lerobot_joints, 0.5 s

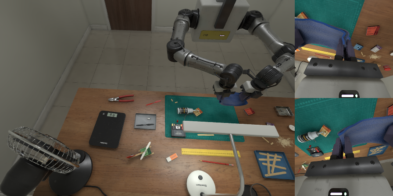R joints 89 18 -78 69 90 -95 51, 633 -68 163, 0 12 -99, 0 99 12, 9. L joints 88 16 -76 68 87 -96 52, 632 57 161, 0 -12 -99, 0 99 -12, 7. Torso joints 168. Base. Camera 1105 -439 811, -56 -4 -83, -6 100 -1
{"right_j1.pos": 89.3, "right_j2.pos": 17.6, "right_j3.pos": -78.4, "right_j4.pos": 69.0, "right_j5.pos": 89.7, "right_j6.pos": -94.8, "right_j7.pos": 51.4, "right_grip.pos": 10, "left_j1.pos": 87.9, "left_j2.pos": 16.1, "left_j3.pos": -75.9, "left_j4.pos": 68.4, "left_j5.pos": 87.3, "left_j6.pos": -96.3, "left_j7.pos": 52.3, "left_grip.pos": 7, "t1.pos": 168.3, "forward.pos": 0.0, "left.pos": 0.0, "turn_left.pos": 0.0}

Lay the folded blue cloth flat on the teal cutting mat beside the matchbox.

{"right_j1.pos": 87.2, "right_j2.pos": 17.8, "right_j3.pos": -78.9, "right_j4.pos": 69.6, "right_j5.pos": 88.3, "right_j6.pos": -93.1, "right_j7.pos": 51.4, "right_grip.pos": 5, "left_j1.pos": 85.8, "left_j2.pos": 16.5, "left_j3.pos": -76.4, "left_j4.pos": 69.1, "left_j5.pos": 86.0, "left_j6.pos": -94.6, "left_j7.pos": 52.3, "left_grip.pos": 5, "t1.pos": 168.1, "forward.pos": 0.0, "left.pos": 0.0, "turn_left.pos": 0.0}
